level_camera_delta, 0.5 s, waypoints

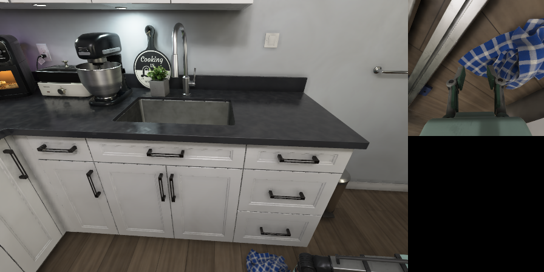R 516 1233 501, 0 100 0, -67 0 74, 46. Base. Camera 1314, 0 50 87, 100 -1 0

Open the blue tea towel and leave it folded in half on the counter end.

R512558496 B500500500
